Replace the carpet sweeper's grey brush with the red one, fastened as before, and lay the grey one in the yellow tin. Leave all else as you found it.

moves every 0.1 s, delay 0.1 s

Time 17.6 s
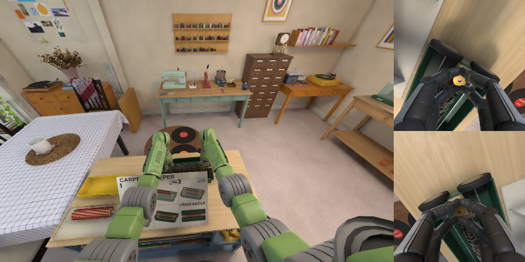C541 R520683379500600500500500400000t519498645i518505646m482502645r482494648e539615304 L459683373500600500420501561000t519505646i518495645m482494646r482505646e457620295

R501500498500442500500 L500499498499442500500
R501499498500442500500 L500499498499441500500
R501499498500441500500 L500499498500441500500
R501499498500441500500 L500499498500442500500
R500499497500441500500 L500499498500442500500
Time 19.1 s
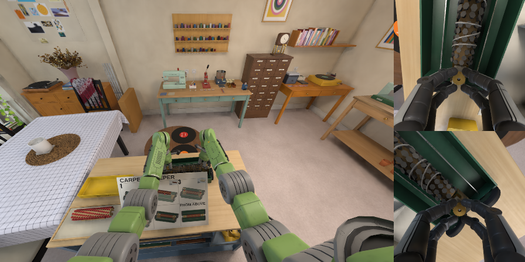C541 R520683379500600500563500578010t518487646i518513646m482513646r482487646e539609304 L459683372501600500524500403010t519513647i518487647m482487646r482513647e457624295

Rt500496501m500501500 Li500498500
Ri500501500 Lr500501500
Ri500499500
Ri500498500 Le500493502
Re500502502 Li500501500
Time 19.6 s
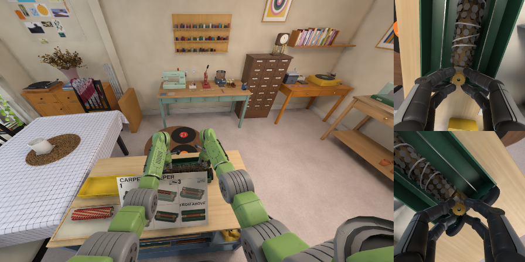C541 R520683379500600500563500578014t518485646i518515647m482514646r482486646e539609304 L459683373501600500524500403013t519514647i518485647m482486647r482514647e457623295

Le500487502
Rt501498501
hold
hold
hold
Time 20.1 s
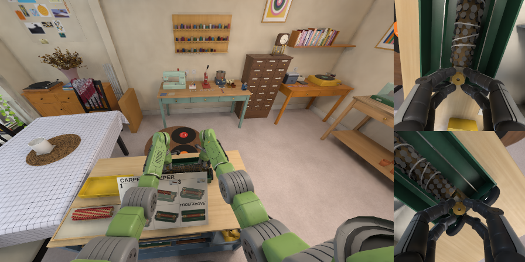C541 R520683379500600500563500578013t519486646i518514647m482514646r482486646e539610305 L459683373501600500524500403012t519514647i518486647m482486647r482514647e457621295

hold
R499498498500523500500 L500498499500523500500
R499497498500546500500t500498502 L500497499500546500500
R500497499500557500500 L500497498500557500500e500490502
R500498499500558500500t500501500 L500498498500558500500
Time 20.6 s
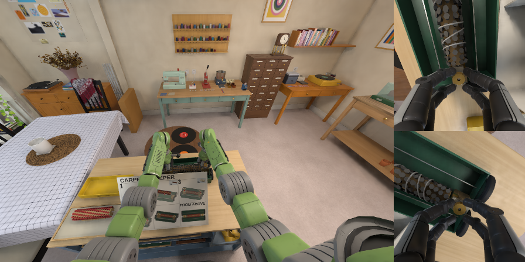C541 R520683379500600500596500528015t519484648i518514647m482514646r482486646e539612304 L459683373501600500464500407011t519514647i518486647m482486647r482514647e457619295

R500499499500558500500 L500499498500558499500
R500499498500558500500 L501500499500558499500i500499500
R501499499500559499500t500501499 L500499499501558500500
R501500498500559499500 L500499499501559500500
R500499499501558500500 L500499499500559500500
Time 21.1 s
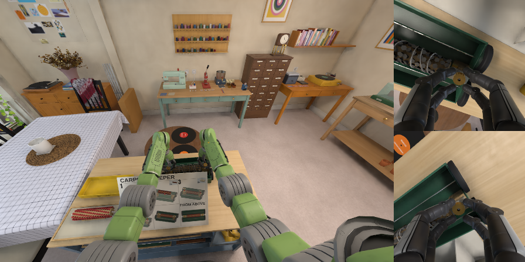C541 R520683380500600499579500439013t519486647i518514647m482514646r482486646e539615304 L459683373501600500404501473012t519514647i518486647m482486647r482514647e457616295

R500499498501558500500 L500499499500558500500e500489504
R500499498500558500500 L501499498500558500500
R500499498499558500500 L500499498501558500500
R500498499500559500500 L500499498501559500500
R501499500500559500500 L500499498500559500500
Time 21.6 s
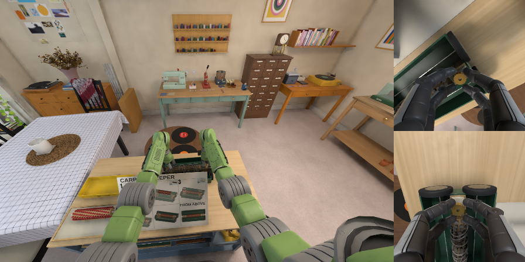C541 R520683379500600500478500402013t519486647i518514647m482514646r482486646e539619304 L459683373500600499435501576012t519514647i518485647m482487646r482514647e457613295

R501500499500558500500 L501499498500558500500m500498501
R501500499500558500500 L501499499501558500500
R500499499500558500500 L500500499501558500500m500499500
R499499498500558500500e499501503 L500499499500558500500e500499503
R499499498500558500500 L499498499500558500500
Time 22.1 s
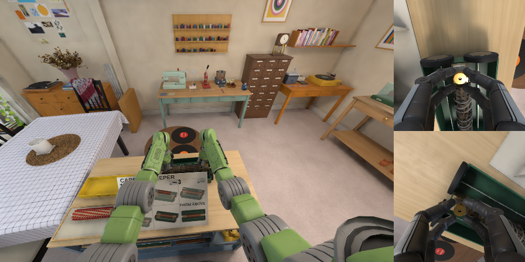C541 R520683379500600500405500468013t519486647i518514647m482514646r482486646e539620304 L459682373500600499531501595012t519514647i518485647m482486647r482514647e457610296

R500499498500559500500 L500499498500559500500
R500498499500559500500e500499503 L500499498501559500500e500502502
R501500498500558500500 L500500499501558500500
R501499498500558500500e500500501 L500500499501558500500e500502502
R501499498500558500500 L500499498500558500500
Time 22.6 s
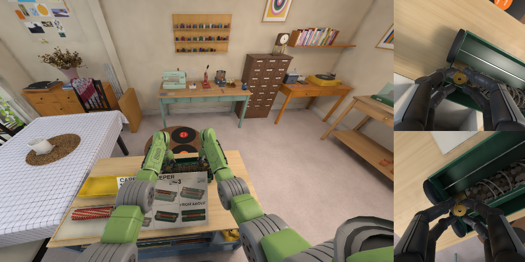C541 R520682379500600500418500557012t519486647i518514647m482514646r482486646e539621304 L459682373500600500595500532012t519514647i518485647m482485646r482514647e457610296

R500500499500558500500 L500501497500559500500
R500503499500559500500t500503500i500498500m500498500r500502500e499499503 L500502499500559500500t500497500i500503500m500503500r500497500e500499503
R500503499500559500500t500505500i500496500m500496500r500504500 L500503499500558500500t500495500i500505500m500505500r500495500
R500503498500555500500t500505500i500495500m500496500r500504500 L500502498500554499500t500495500i500505500r500495500
R500501498500535500500t500505500i500495500m500495500r500505500e500500502 L500501498500536499500t500495500i500505500m500505500r500495500e499500502
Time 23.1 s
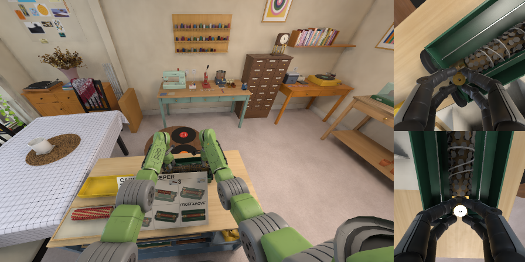C541 R519684379500600500505500600004t519490647i518510646m482511646r482489646e539622304 L459684373500600500577500436004t519509647i518489647m482489647r482510647e457609296

R500500498500514500500t500505500i500495500m500495500r500505500 Lt500495500i500505500m500505500r500495500
Rt500504500i500495500m500495500r500505500 Li500501500m500505500r500495500
Rt500501500i500499500m500499500r500501500 Lt500498499i500504498m500503499r500497499
Rt500507497i500489495m500490496r500509496 Lt500495496i500510495m500508495r500492495
R500499498501488500500t500513493i500480490m500481490r500518491 L500499498500488500500t500494496i500512494m500510494r500490494
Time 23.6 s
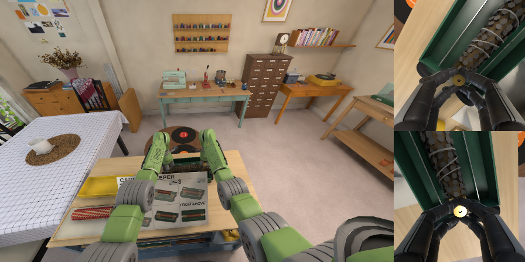C541 R519684379500600499516501599000t519495647i518507647m482507647r482494646e539622304 L459684373501600500569499427000t519505646i518492646m482494646r482506646e457610296

R500499498501466500500t500517491i500475487m500476487r500522488 L500499498500466500500t499493497i500512495m500510495r500490495
R501498498500449500500i500476487 L500498498500449500500t499492497i500513495m500511495r500489495
R501498498500442500500t500514493i500479489m500480489r500519490 L500498498500442501500t500491496i500514494m500513494r500487494
R500498498500441500500t499515492i500476487m500478488r500521488 L500498498500441501500t500489495i500516492m500516493r500485493
R500498498500441500500 L500498498500441500500t500489494i500515491m500518491r500483491
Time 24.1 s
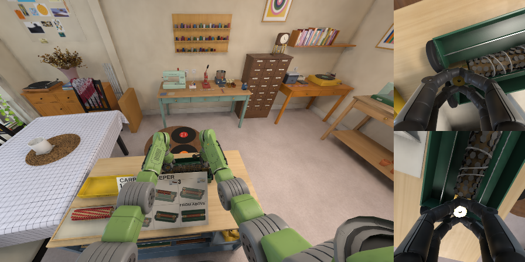C541 R520684378500600500440500580000t519496646i518506647m482505646r482495646e539621303 L459684372500600500600500500000t519504646i518496645m482494646r482505645e457613295

R500498498500442500500 L500498497500442500500t500487493i500517490m500520490r500481490
R500498498500442500500t500515492 L500498498500442500500t500486492i500519489m500521488r500479488
R500498497500442500500 L500498498500442501500
R500498497500441500500 L500498498500441500500
R499499497500441500500 L500498497500441500500m500521489
